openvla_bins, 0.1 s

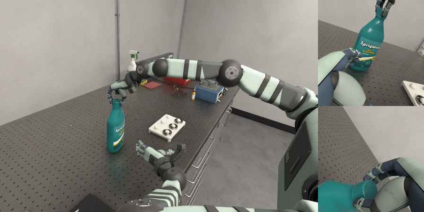R -181 -16 771, -21 83 51, -92 -35 19, 30, tips 13 18 104, 20 59 105, 4 62 105, -8 36 47. L -7 158 711, 22 -13 97, 96 22 -19, 81, tips 13 31 89, 18 -110 90, 3 -111 91, -11 -111 88. Camera 620, 9 -87 -48

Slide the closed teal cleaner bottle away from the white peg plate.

128 128 128 128 128 128 48 128 128 128 128 128 128 128 128 128 128 128 128 128 128 128 128 128 128 255 128 128 128 128 128 128 128 128 128 128 128 128
